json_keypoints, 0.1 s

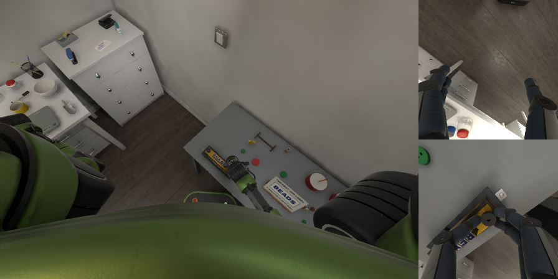R 314 -100 68, -1 -1 -100, -97 -23 1, 21, tips 0 -21 145, 12 18 147, -12 16 146. L 251 742 262, 0 0 -100, -100 0 0, 126, tips 0 75 145, 12 -74 147, -12 -74 147. Base. Camera 89 7 1029, 39 3 -92, 8 -100 0
{"right": {"points": [315.4, -99.1, 187.5, 334.0, -95.1, 67.3, 294.4, -104.5, 67.7], "thumb": [0.0, -20.6, 145.2], "index": [11.5, 18.0, 146.6], "middle": [-11.5, 16.4, 146.4]}, "left": {"points": [250.8, 741.8, 382.1, 177.6, 741.6, 262.2, 323.7, 741.5, 262.0], "thumb": [0.0, 75.2, 145.4], "index": [11.5, -74.1, 146.5], "middle": [-11.5, -74.1, 146.5]}, "base": [0.0, 0.0, 0.000]}

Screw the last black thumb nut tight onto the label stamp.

{"right": {"points": [315.1, -99.3, 187.2, 333.2, -100.8, 67.1, 295.9, -99.0, 67.2], "thumb": [0.0, -18.5, 145.2], "index": [11.5, 17.5, 146.0], "middle": [-11.5, 14.5, 146.3]}, "left": {"points": [250.7, 741.5, 382.2, 177.6, 741.4, 262.2, 323.7, 741.4, 262.1]}}
